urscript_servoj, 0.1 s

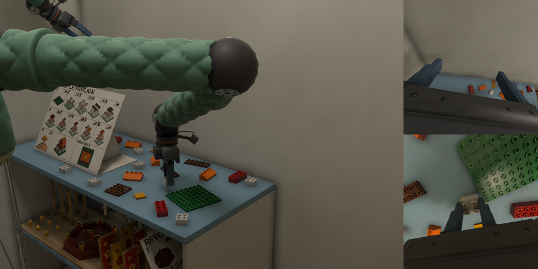R joints 94 60 -124 127 -108 64 -82, 562 -292 45, 0 1 -100, -46 -89 -1, 30. L joints 152 -14 146 130 114 52 67, 705 379 440, 75 -18 -64, -8 -98 18, 110. Torso joints 693. Base. Camera -312 -1281 643, 68 66 -32, 69 -72 -1
servoj([1.6457, 1.0515, -2.1712, 2.2091, -1.8879, 1.1170, -1.4397]) # right
rq_move(184) # right
servoj([2.6514, -0.2495, 2.5529, 2.2663, 1.9873, 0.9079, 1.1610]) # left
rq_move(0) # left
set_torso([0.693])
set_base([0.000, 0.000, 0.0000])

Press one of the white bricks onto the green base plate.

servoj([1.6300, 1.1235, -2.1447, 2.2141, -1.8904, 1.1443, -1.6537]) # right
rq_move(254) # right
servoj([2.6500, -0.2490, 2.5529, 2.2660, 1.9882, 0.9078, 1.1602]) # left
set_base([0.000, 0.000, -0.0001])
